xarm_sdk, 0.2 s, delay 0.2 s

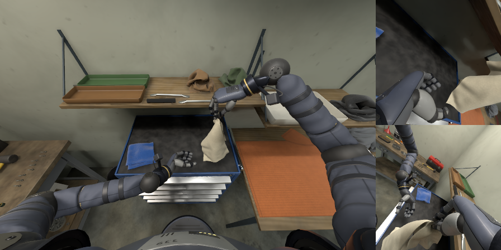R 482 -114 1302, 1 15 -99, 12 98 15, 0, tips 13 38 126, 21 50 125, 4 50 126, -13 46 122, -28 49 110. L 409 -20 1077, 16 -96 -23, -88 -24 40, 52, tips 15 -14 124, 21 -80 125, 4 -80 125, -12 -81 121, -27 -83 109. Base. Head 0 49. Camera 129 0 1649, 66 0 -75, 0 -100 0
right.set_servo_cartesian([481.5, -113.5, 1302.3, 171.3, -0.2, 173.1])
right.set_gripper_position(0)
right.move_thumb(13.5, 38.1, 125.5)
right.move_index(20.7, 50.0, 125.4)
right.move_middle(3.7, 50.4, 125.9)
right.move_ring(-12.6, 46.4, 121.8)
right.move_little(-27.8, 48.8, 109.6)
left.set_servo_cartesian([408.9, -19.9, 1077.5, 119.6, -62.6, -17.2])
left.set_gripper_position(457)
left.move_thumb(14.9, -13.7, 124.3)
left.move_index(20.7, -80.2, 125.1)
left.move_middle(4.1, -80.3, 125.4)
left.move_ring(-12.4, -81.3, 121.4)
left.move_little(-27.3, -83.0, 109.1)
base.move(0.0, 0.0, 0.0)
head.move(0.1, 48.6)

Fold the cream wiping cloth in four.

right.set_servo_cartesian([481.5, -113.5, 1302.4, 171.3, -0.2, 173.1])
right.move_thumb(17.6, 64.9, 114.8)
right.move_index(19.7, 37.4, 120.1)
right.move_middle(4.9, 42.9, 122.6)
right.move_little(-27.8, 49.6, 109.5)
left.set_servo_cartesian([408.9, -57.5, 1071.0, 113.4, -59.1, -8.6])
left.set_gripper_position(458)
left.move_thumb(14.9, -13.4, 124.4)
left.move_index(20.6, -80.3, 125.1)
left.move_middle(3.7, -80.0, 125.4)
left.move_ring(-12.4, -81.1, 121.4)
